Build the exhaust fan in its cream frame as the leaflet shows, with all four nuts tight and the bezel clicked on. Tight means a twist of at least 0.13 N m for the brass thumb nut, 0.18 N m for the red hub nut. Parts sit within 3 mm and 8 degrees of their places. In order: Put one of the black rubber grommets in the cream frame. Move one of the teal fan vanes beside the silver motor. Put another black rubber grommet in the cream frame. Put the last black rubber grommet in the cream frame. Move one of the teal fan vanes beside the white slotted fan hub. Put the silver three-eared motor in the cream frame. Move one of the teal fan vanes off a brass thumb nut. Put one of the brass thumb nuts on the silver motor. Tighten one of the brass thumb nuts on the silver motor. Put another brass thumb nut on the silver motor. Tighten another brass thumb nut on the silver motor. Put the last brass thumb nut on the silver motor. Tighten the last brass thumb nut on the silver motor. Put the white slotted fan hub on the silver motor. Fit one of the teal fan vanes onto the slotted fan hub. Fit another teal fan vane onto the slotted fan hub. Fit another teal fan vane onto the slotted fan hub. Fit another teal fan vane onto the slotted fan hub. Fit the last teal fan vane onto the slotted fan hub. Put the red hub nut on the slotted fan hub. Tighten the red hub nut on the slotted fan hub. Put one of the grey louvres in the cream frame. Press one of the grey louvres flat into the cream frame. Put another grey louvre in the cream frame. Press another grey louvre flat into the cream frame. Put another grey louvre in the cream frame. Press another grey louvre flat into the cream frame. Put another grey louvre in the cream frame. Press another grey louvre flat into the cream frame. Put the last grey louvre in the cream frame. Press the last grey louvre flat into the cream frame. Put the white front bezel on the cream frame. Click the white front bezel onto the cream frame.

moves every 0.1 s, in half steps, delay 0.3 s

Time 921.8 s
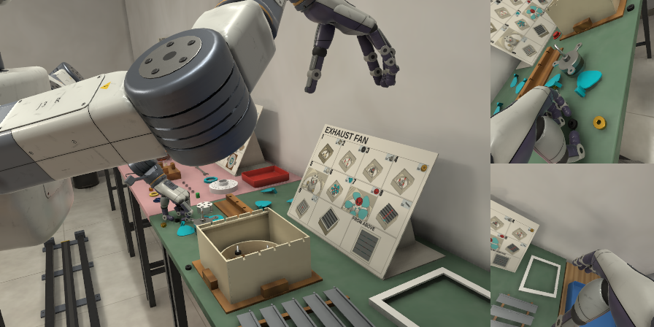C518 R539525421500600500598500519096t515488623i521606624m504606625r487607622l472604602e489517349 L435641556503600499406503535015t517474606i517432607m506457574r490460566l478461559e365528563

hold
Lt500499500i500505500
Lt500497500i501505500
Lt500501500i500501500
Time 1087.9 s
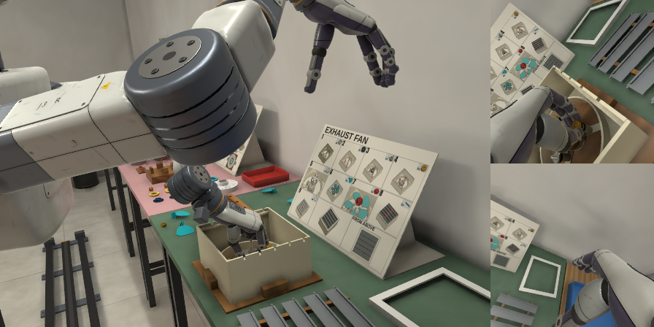C518 R539525422500600500598500519096t515488623i521606624m504606625r487607622l472604602e489517349 L493624465504600508400504499009t517465624i524441625m505443625r490459557l478459552e456538531

L498500499504618493500
L498498499507600488500
L496498499509584485500
L498500499507558488500
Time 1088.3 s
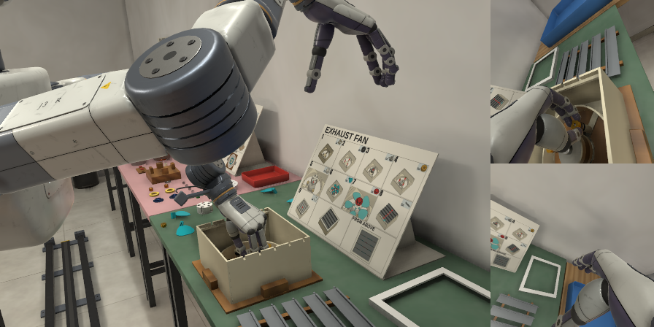C518 R539525422500600500598500519096t515488623i521606624m504606625r487607622l472604602e488517349 L492624465508600504430503571008t516464624i524441625m505442625r490457556l478458551e446529543

L499500498504530493500
hold
hold
Lt499486495
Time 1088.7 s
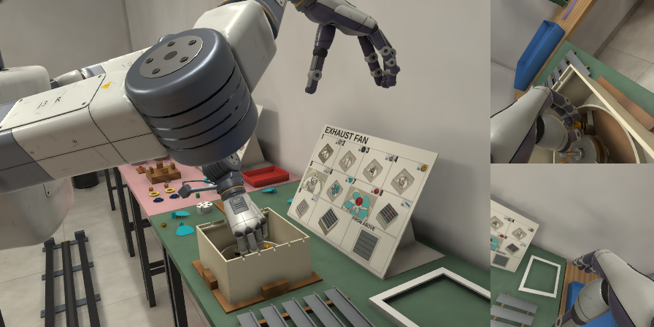C518 R539525421500600500598500519096t515488623i521606624m504606625r487607622l472604602e489517348 L492624465519598502474503597009t516465624i524441625m505442625r490457556l478458551e451516535

hold
L499498498500498500500t499490497i499505498m500504498
L500498500499490502500t500497499i500501499m500501499
L502498499496474507500t500501500i500498500m500499500
L502498499491444513500t500503500i500496500m500496500
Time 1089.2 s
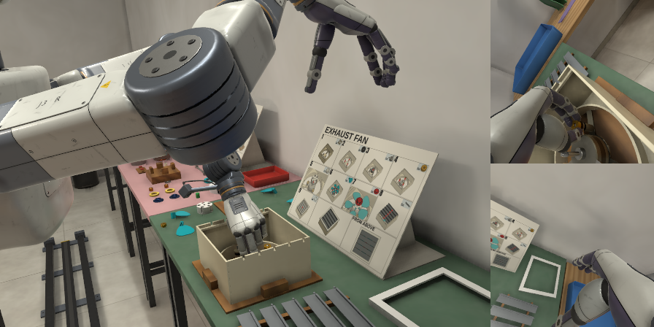C518 R539525422500600500598500519096t515488623i521606624m504606625r487607622l472604602e489517348 L492624465519598502476503597009t516465624i524441625m505442625r490457556l478458551e452515534

L503498497488416518500t500505500i500495500m500494500
L500500500489400515500t500504499r500501502l500501501e455606559
L501500502494396508500t500503499m501497500r500502506l501502505e470602535
L502500501498394501500t500501500r500501505l500502504
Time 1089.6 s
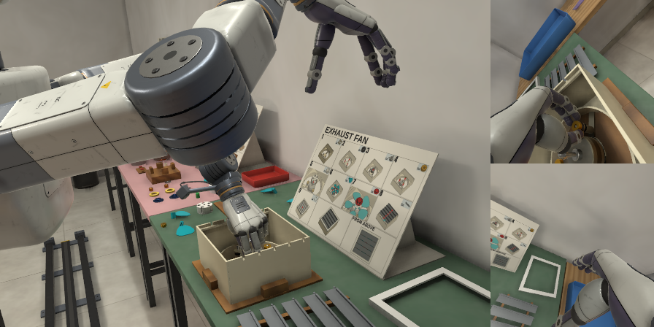C518 R539525421500600500598500519096t515488623i521606624m504606625r487607622l472604602e489517348 L493624465513599502452504587015t516469625i524438625m505440625r490457556l478458551e450518537

L504498499499402498500r501503505l501501506e517572477
L501500498499438498500r501502504
Ll501501504
L500500500502494499500r500500502l500500502
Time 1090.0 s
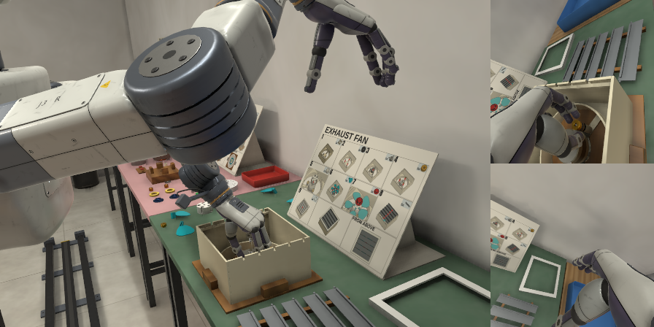C518 R539525422500600500598500519096t515488623i521606624m504606625r487607622l472604602e489517348 L492624465505600504407503536022t516472624i524435625m506435625r490459561l478460555e444538544

Lt499500500l500500501
L499500498500500500500r499499501
hold
Lr500499501
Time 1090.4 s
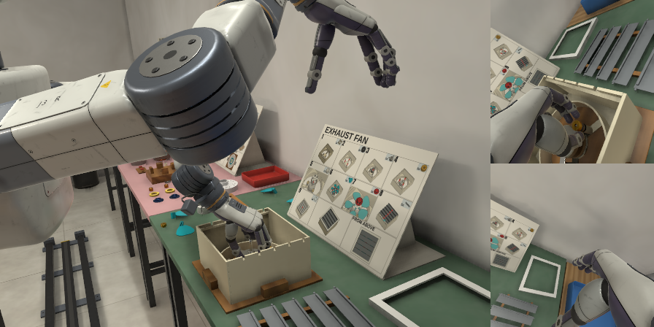C518 R539525422500600500598500519096t515488623i521606624m504606625r487607622l472604602e489516348 L492623465505600505402504517022t516472624i524435625m506435625r491461565l479461559e446543542

Le491516506
Le480538511
Le471556514
Le466562513
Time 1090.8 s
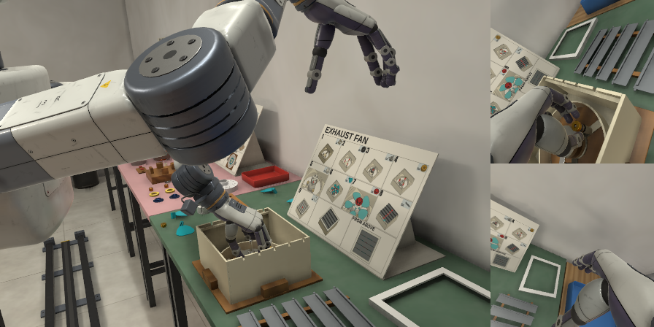C518 R539525421500600500598500519096t515488623i521606624m504606625r487607622l472604602e489516348 L492623465505600505402504517022t515472624i524435625m506435625r490460566l479461559e447543541

Le465564509
Le465564507
Le466562503
Le465562499
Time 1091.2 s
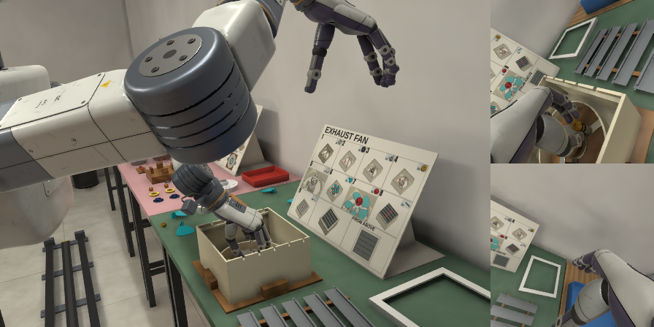C518 R539525422500600500598500519096t515488623i521606624m504606625r487607622l472604602e489516348 L492623465505600505402504517022t515472624i524435625m506435625r490460566l479461559e442552544

Le470554495
hold
L500500500
hold
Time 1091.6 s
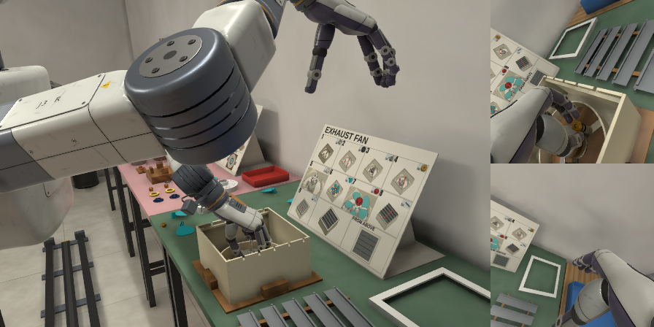C518 R539525422500600500598500519096t515488623i521606624m504606625r487607622l472604602e489517348 L492623465504600505402504517022t515472624i524435625m506435625r490460566l479461559e435564544

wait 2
L500500500500492500500
L500500500500478500500
L501500498504448499500
L501500498508420500500
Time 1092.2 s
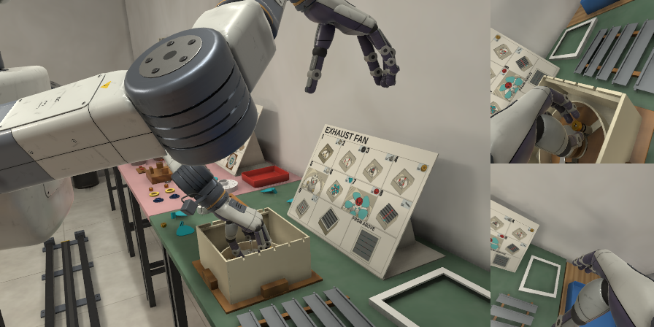C518 R539525421500600500598500519096t515488623i521606624m504606625r487607622l472604602e489517348 L492623465505600505402504517022t515472624i524435625m506435625r490460566l479461559e433568544

L501502496512406499500
L501502496514408498500e550550398
L501500496510436497500
hold
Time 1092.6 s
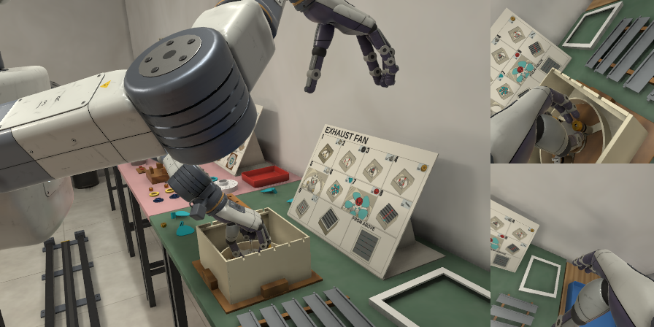C518 R539525422500600500598500519096t515488623i521606624m504606625r487607622l472604602e489517348 L492623465503600508401504487022t515472624i524435625m506435625r490460566l479461559e437574536

hold
hold
hold
L500500500t500495500i500504500m500504500
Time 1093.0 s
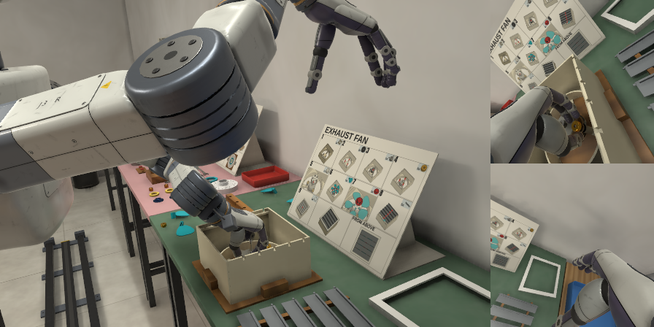C518 R539525421500600500598500519096t515488623i521606624m504606625r487607622l472604602e489516348 L493623464499599514416507446022t515472624i524435625m506435625r490460566l479461559e443581523

hold
Lt500495500i500504500m500504500
Lt500496500i500504500m500504500
Lt500501500i500504500m500504500
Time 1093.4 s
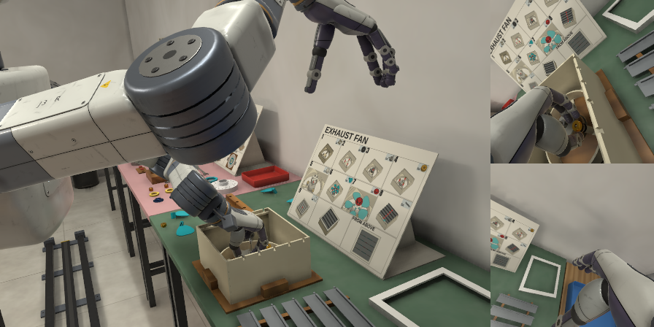C518 R539525422500600500598500519096t515488623i521606624m504606625r487607622l472604602e489516348 L493623465499599514416507446020t515471624i524436625m506436625r490460566l479461559e444581523

Li499500500m500504500
Lt500496499i499501500m500501500
Lt501489497i499504498m500503498r500500498l500500499
L498500501500504500500t502484496i499507498m499505497r500500497l501500497
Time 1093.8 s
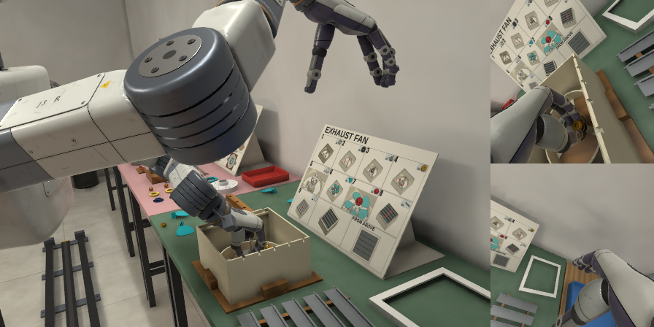C518 R539525422500600500598500519096t515488623i521606624m504606625r487607622l472604602e489516348 L492623465499599514416507446013t515467625i524440625m506441625r490460566l479461559e444581523

L500500500498522501500t501488497i499506498
L501500502494544502500m500504498r500500497l501499497
L501500504490574503500r500500497e464456584
L499500504488594503500t501488496i499506498m500504498l500500498
L499500504490606503500t501486495i499507498r500500497l500500498
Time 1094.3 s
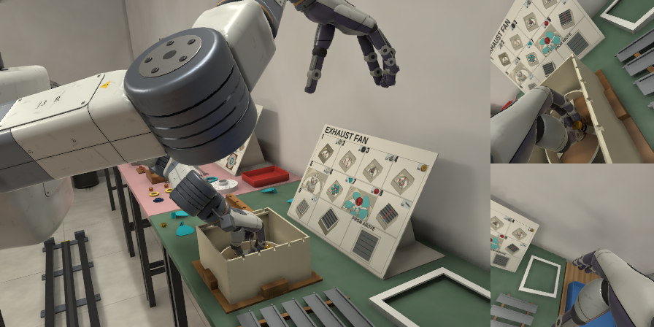C518 R539525421500600500598500519096t515488623i521606624m504606625r487607622l472604602e489516348 L492623465500599514413507450010t515466624i524440625m506442625r490460563l479461557e443580524

L499500502494606502500t500484494m500505498l500500498e451430583
L499500502496608499500t500485495i499508497r500499497l500499498
L498500501498606499500t499486495l500499498
L498500501501602496500
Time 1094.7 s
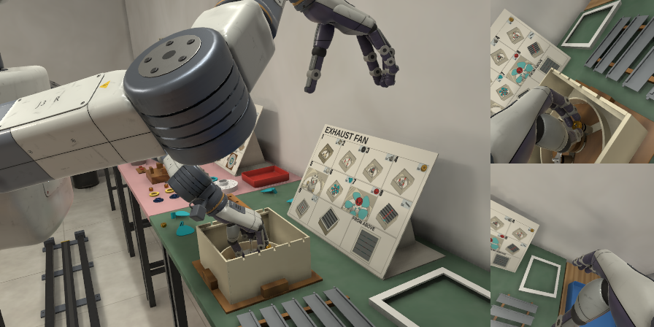C518 R539525422500600500598500519096t515488623i521606624m504606625r487607622l472604602e489517348 L492624465503600508400503504009t516465624i524441625m506443624r491460560l479460554e435571540

L498500499504594493500r499499499l500499498e524418512
L498500499507588488500
L498498501509580485500
L498500501510574483500t500487496i498507498r500499499
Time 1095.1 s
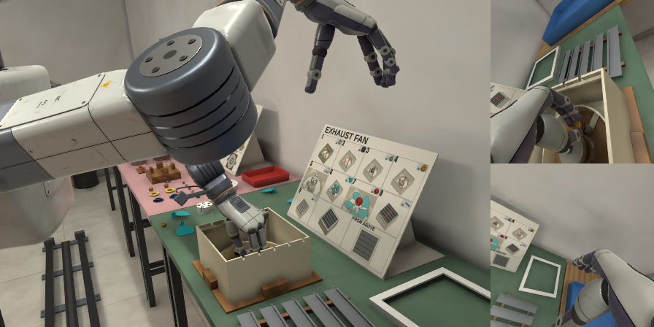C518 R539525422500600500598500519096t515488623i521606624m504606625r487607622l472604602e489516348 L492624465508600503427503568008t516465624i524441625m506442624r491459557l479459552e431557550

L498500499509554487500
L498500499504528493500r500499499
Lt500485495
L500500500
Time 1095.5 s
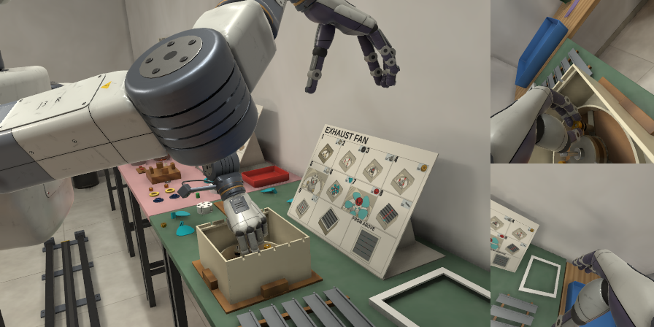C518 R539525421500600500598500519096t515488623i521606624m504606625r487607622l472604602e489517348 L492624465518598502474503597008t515465624i524441625m506442624r490458556l478458551e437544550

hold
L500500500501496502500t500491498i499504499m500503499
L500500500499488502500t500499500i500501500m500501500
L500500500498474507500t500502500i500498500m500498500
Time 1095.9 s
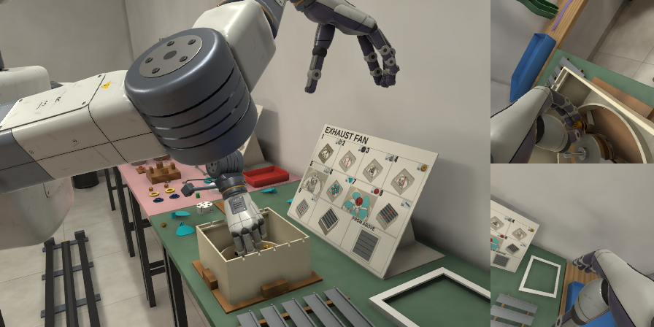C518 R539525422500600500598500519096t515488623i521606624m504606625r487607622l472604602e489517348 L492624465522598501486502599009t515465624i524441625m506443624r490457556l478458550e437544549

L502500499493452512500t500504500i500496500m500496500
L502500501489434515500t500504500i500495500m500495500
L502500499489424515500t500503500
L502500499491420513500r500500501l500500501
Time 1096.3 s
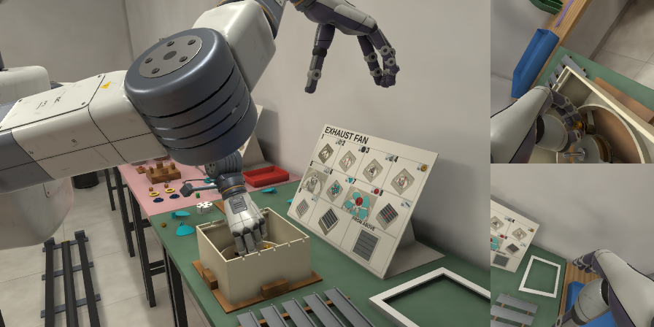C518 R539525421500600500598500519096t515488623i521606624m504606625r487607622l472604602e489517348 L492623465520598502478502598011t515467625i524440625m506442625r490457556l478458550e437544549

L502500499492414508500m500498500r500500503l500502504
L502500499495404503500r500501504l501503504
L501500498498394501500t500501500r500502507l500501504
L503498497502388499500r500501504l500500502e531578438
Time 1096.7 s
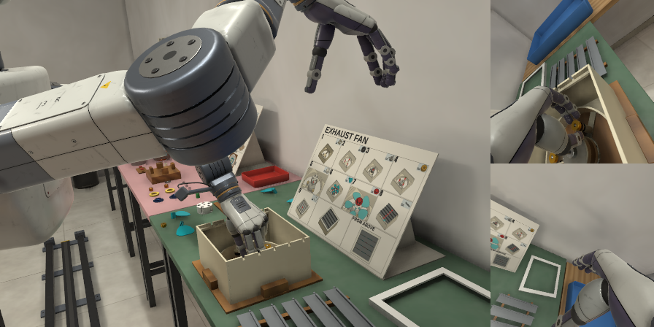C518 R539525422500600500598500519096t515488623i521606624m504606625r487607622l472604602e489517348 L492624465508600503436503577020t515471625i524436625m506437625r490457556l478458551e433552550

L503498497506386498500r500499503l500500502
L503500495512386497500r500500502e564568397
L500502494516386498500l500500502
L498500494514416498500m500499500
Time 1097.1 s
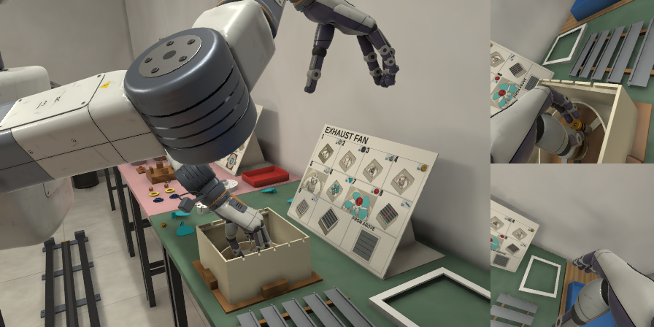C518 R539525422500600500598500519096t515488623i521606624m504606625r487607622l472604602e489517348 L492624465504600505402503519021t515471625i524435625m506436625r490459563l478460555e433567544

L499498496508458500500r500500502l500500502
L498500501r500500502
Lr500501501l501500501
Ll501500501
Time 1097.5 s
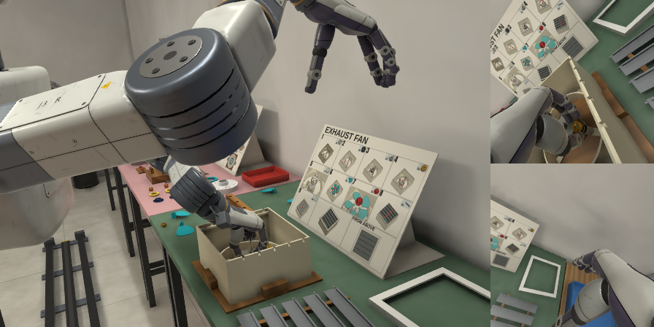C518 R539525421500600500598500519096t515488623i521606624m504606625r487607622l472604602e489517348 L493623465500599513413506450021t515472625i524435625m506435625r490459564l478460557e444579525

Lt500494500i499505500m500504500
hold
Li500506500m500504500
L500500500t500500499i500506500m500505500
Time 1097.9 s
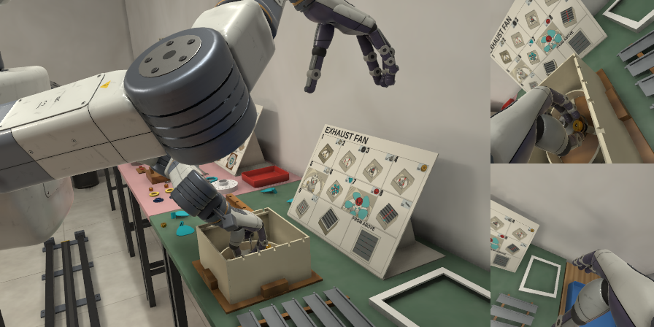C518 R539525422500600500598500519096t515488623i521606624m504606625r487607622l472604602e489517348 L492623465499599514416507446022t515472625i524435625m506435625r490460566l479461559e444580523

Li500501499
Lm500505500
L500500500500506500500m500502500
L500500500496526501500t501495499i499505499m500501499
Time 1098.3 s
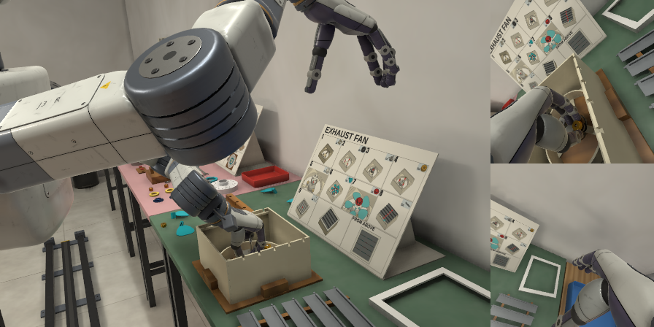C518 R539525421500600500598500519096t515488623i521606624m504606625r487607622l472604602e489517348 L492623465499599514416507446013t515468625i524440626m506440625r490460566l479461559e444580523

L498500501492552500500t501491498i499508499m500503498r500500497l500500497e478468557
L499500502490578501500t501490498
L497500503488596503500t501489497i499507498m500504498r500500497l501500497
L497500503492604502500t501488496i499507497r500500497l501499498e445434591
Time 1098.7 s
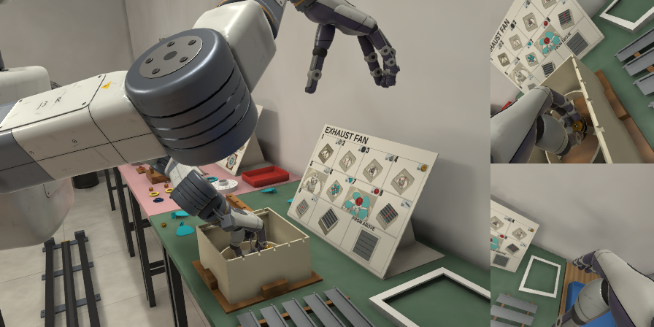C518 R539525421500600500598500519096t515488623i521606624m504606625r487607622l472604602e489517348 L493624465499599514413506451013t515469624i524441625m506442625r490460566l479461559e444579525

L496500501494608502500t501487496i498508497m499505498r500500497l501499498
L496500501496608501500t501486496i498510497r500500497l500500498
L498500501498604501500t501487496r500500497l500500498
L498500501503598495500i498511496m500506497l500500498e508424523
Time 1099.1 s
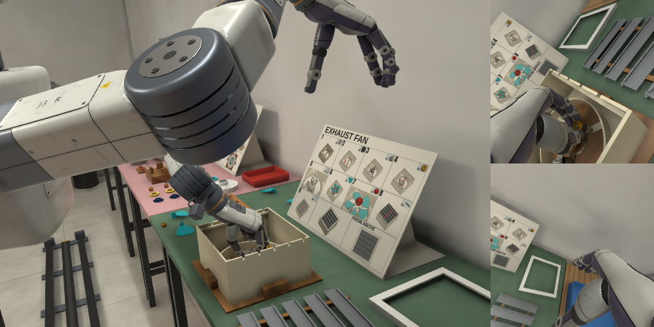C518 R539525422500600500598500519096t515488623i521606624m504606625r487607622l472604602e489517348 L493624465504600507400503508010t515467624i524441626m507443625r490460562l479460556e435569542

L498500501506594490500r500499498l500499498e529412507
L498498501507584488500
L498498501509576485500
L496500501510568483500i498509497r499499499l500499499
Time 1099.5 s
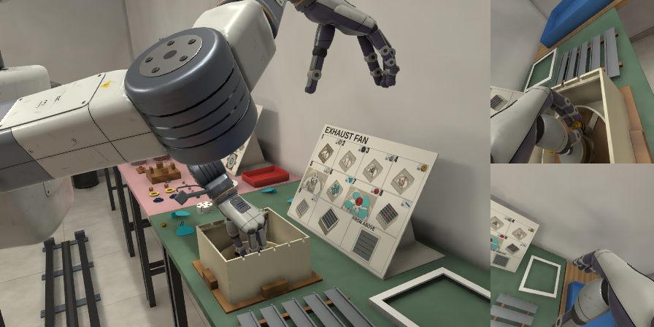C518 R539525422500600500598500519096t515488623i521606624m504606625r487607622l472604602e489517348 L492624465508600503429503571009t515465624i524442626m505443625r490460559l479460553e432555550

L498500501507548488500
L498500501505524495500e507490496
Lt499487496r500499499
hold
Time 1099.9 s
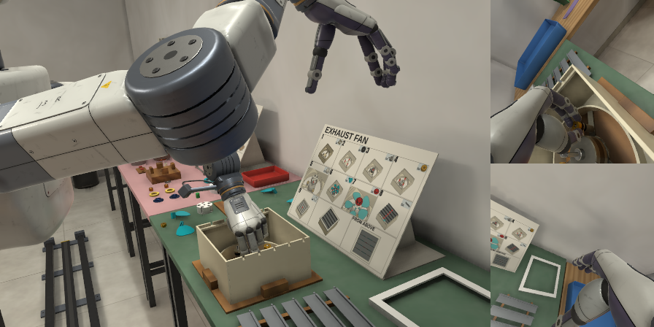C518 R539525421500600500598500519096t515488623i521606624m504606625r487607622l472604602e489516348 L492624465519598502476503597008t516466624i524442626m506443624r490459558l479459552e438542549

L500500500500500500500
hold
L501500502498496501500t500492497i499506498m500502499r500499500
L501500502499488502500t500499500i500501500m500501500r500499500
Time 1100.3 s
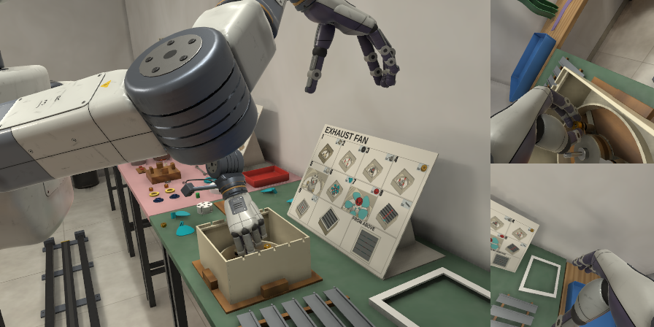C518 R539525421500600500598500519096t515488623i521606624m504606625r487607622l472604602e489516348 L492624465522598502486501599008t516466624i524442626m506444624r490458556l478458551e439540548

L500500500498474507500t500502500i500498500m500498500r500501500
L500500500495454512500t500504500i500496500m500497500r500501500e487518507
L502500499489438515500t500504500i500495500m500496500
L502500501488428516500m500497500
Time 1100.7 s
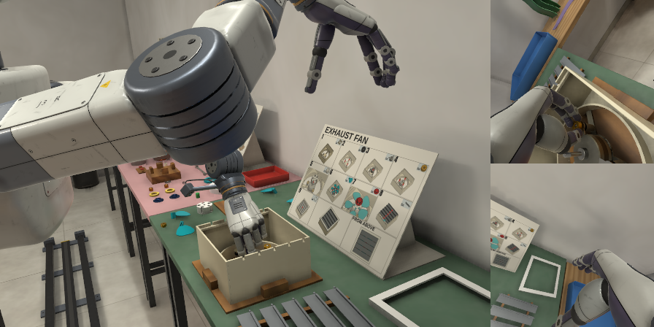C518 R539525421500600500598500519096t515488623i521606624m504606625r487607622l472604602e489516348 L492624465521598501483502598009t515466624i525442626m506443624r490458556l478458551e439541549

L502500501491420513500t500501500m500498500
L502500499494414508500
L501500498497406503500
L501500498498396501500i499498499m500499500r500500502l500501501e507576465
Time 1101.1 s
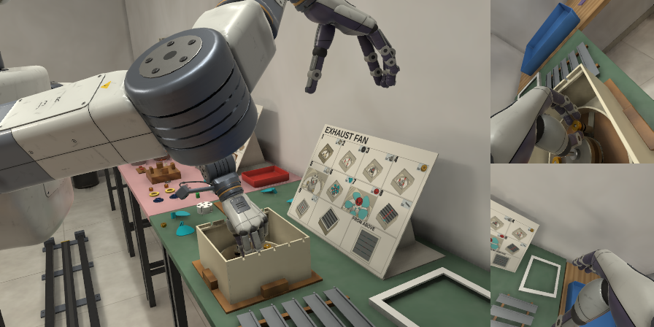C518 R539525422500600500598500519096t515488623i521606624m504606625r487607622l472604602e489517348 L492624465511599502448504585018t515471624i525437626m506439624r490459556l478458551e435547550

L503500497502388499500m500498500r500501504l500502503
L503498495506386498500i499499500m500498501l501503504e552572420
L500500494510386497500t500501500r500501506l501501505
L500500494514386496500e563566384
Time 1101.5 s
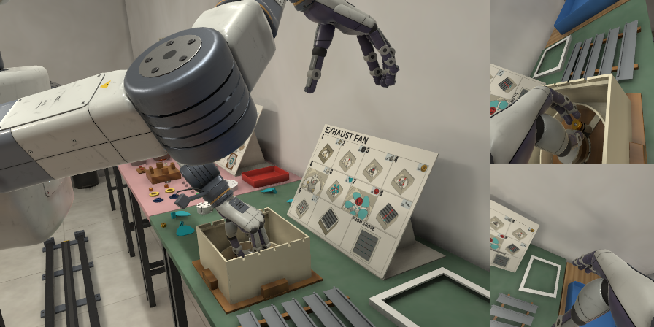C518 R539525422500600500598500519096t515488623i521606624m504606625r487607622l472604602e489516348 L492624465505600504408503539019t515471624i525436626m506438624r490459557l478458551e432561548

L498502494514412498500m501499500r500500504l500500503
L499500496510454499500
Lr500500502l500500502
hold
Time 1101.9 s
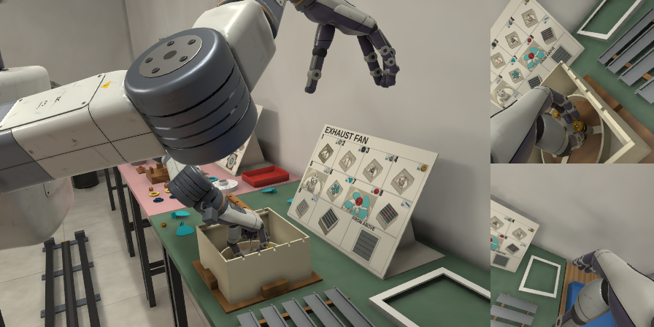C518 R539525422500600500598500519096t515488623i521606624m504606625r487607622l472604602e489517348 L493624465501599510407505464021t515471624i524435626m506435625r490460563l479460557e442575531

Ll500500501
Lt500496500i500507499m500505500
hold
Li500506500m500505500
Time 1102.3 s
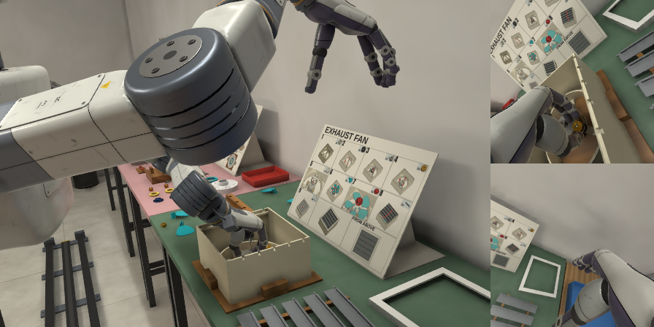C518 R539525422500600500598500519096t515488623i521606624m504606625r487607622l472604602e489517348 L492624465499599515416507446022t515471624i524435626m507435625r490460566l479461559e446578523

Lt500499500i500504500m500505500
Lt500502500i500499500m500505500
Lm500505500
L499500498498504501500t500496499i499504499m499501499
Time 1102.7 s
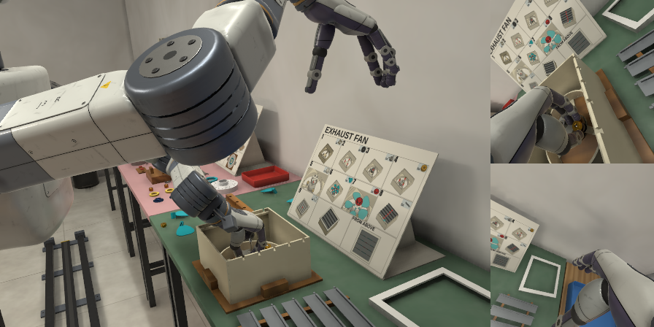C518 R539525421500600500598500519096t515488623i521606624m504606625r487607622l472604602e489517348 L492624465499599515416507446014t515469624i524440625m507439625r490460566l478461560e446578523

L498500501496524501500t501490497i499507498m499504497r500500498l501500498
L498500501494548502500t501491498r500500497
L499500502490576501500t500493499i499505499l501500497e461454582
L499500502488596501500t500492498i499506498r500500497
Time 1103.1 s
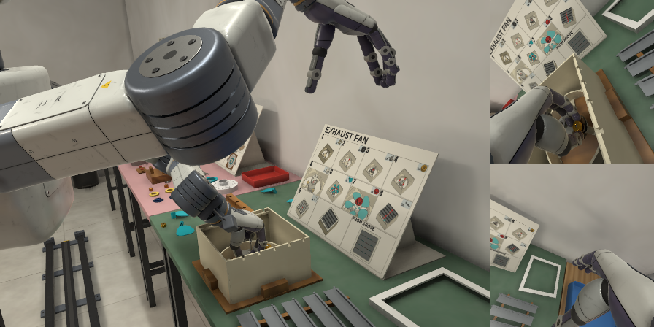C518 R539525422500600500598500519096t515488623i521606624m504606625r487607622l472604602e489517348 L493624465499599515416507447014t515470624i524440625m507442626r490460566l478461560e446578524

L497500503490604503500t501490497r500500497l500500498
L496500501494606502500t501488497i499507498m500504499r500500497l500500498e452430579
L496500501496608501500t501488496i498509497m500505498r500500497l500500498
L496500501498604501500t501487496i498510497r500500497l500499498
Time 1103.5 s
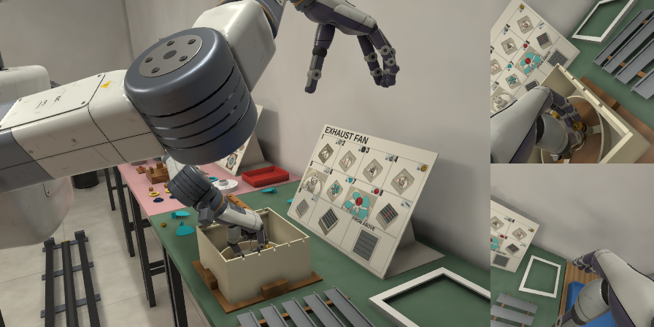C518 R539525422500600500598500519096t515488623i521606624m504606625r487607622l472604602e489516348 L493624465503600509401504489011t515468624i524442626m506443624r490460563l479461557e439570537

L496500501501596496500m500507497l500499498
L496500501504588493500t501487496i498511496m500508497r500499498l500499498
L496500499508580490500l500499498e536414495
L496500501509572487500
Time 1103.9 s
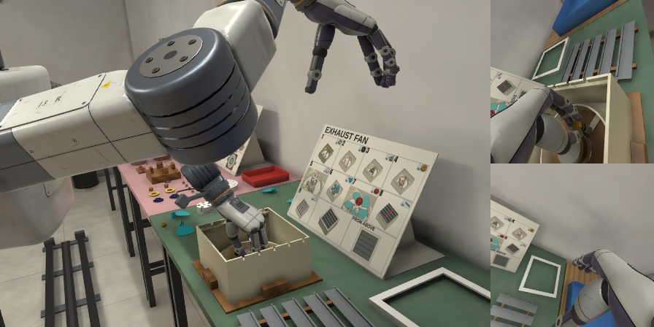C518 R539525422500600500598500519096t515488623i521606624m504606625r487607622l472604602e489517348 L492624465506600504418503557010t515466624i524441626m506442625r491460559l479460554e432557549

L496500501511568485500t503487496i498509497r499499499l500499499
L497500503509556485500
L498500501506534490500
Lm499507497r500499499
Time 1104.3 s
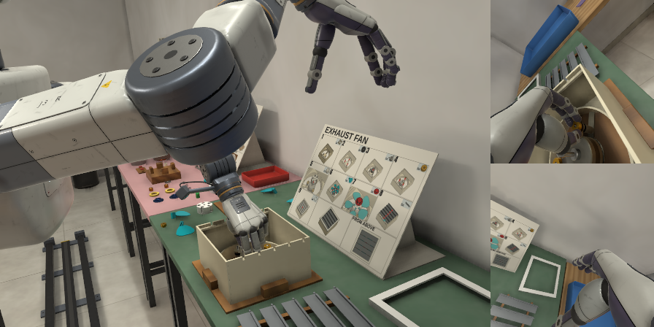C518 R539525422500600500598500519096t515488623i521606624m504606625r487607622l472604602e489516348 L492624465515599502461504592009t514466624i524443625m506442625r491459557l478459552e438542549

hold
hold
L501500502499492504500t502488496i498508497m500505497r500499500
L501500502498480507500t501495499i499503499m500502499
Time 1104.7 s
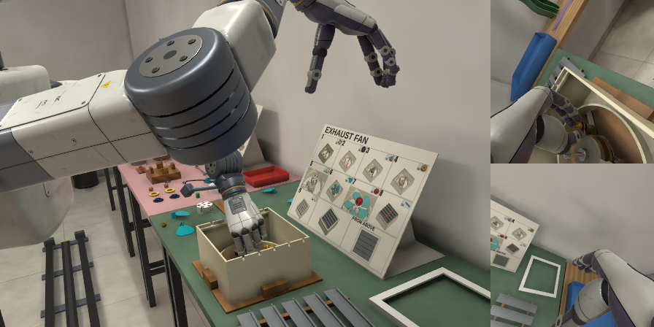C518 R539525422500600500598500519096t515488623i521606624m504606625r487607622l472604602e489516348 L492624465522597501485502599009t515467624i524443626m506443625r490459557l478458551e440538548

L501500502494462510500t500501500i500499500m500499500r500501500e493510504
L501500502493444512500t500503500i500497500m500497500r500501500
L502500501489434515500t500505500i500495500m500496500
L502502501489426513500t501506500i500492499m500493499r500500503l501502502
